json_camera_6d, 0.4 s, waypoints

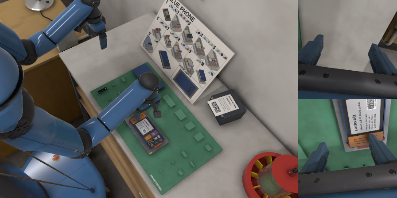R -12 55 1147, -6 51 86, -82 47 -33, 84. L -234 -272 1229, -5 49 87, -63 -69 36, 94. Base. Camera 1069, 6 -50 -86
{"right": {"position": [-0.012, 0.055, 1.147], "rotation": [0.575, 0.721, -0.387, -0.816, 0.472, -0.334], "gripper": 0.084}, "left": {"position": [-0.234, -0.272, 1.229], "rotation": [-0.779, 0.526, -0.342, -0.626, -0.693, 0.358], "gripper": 0.094}, "base": [0.000, 0.000, 0.000]}

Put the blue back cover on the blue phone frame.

{"right": {"position": [-0.001, -0.082, 1.231], "rotation": [0.575, 0.722, -0.385, -0.816, 0.473, -0.332], "gripper": 0.084}, "left": {"position": [-0.234, -0.272, 1.229], "rotation": [-0.779, 0.526, -0.343, -0.626, -0.693, 0.358], "gripper": 0.094}, "base": [0.000, 0.000, 0.000]}
